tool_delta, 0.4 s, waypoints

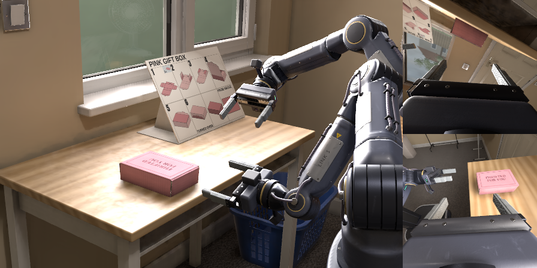R 124 442 1440, -52 50 -69, -80 0 60, 110. L 62 528 1208, -80 0 60, -56 34 -75, 110. Base. Camera 609, 1 32 95, 100 -3 0

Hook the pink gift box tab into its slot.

done
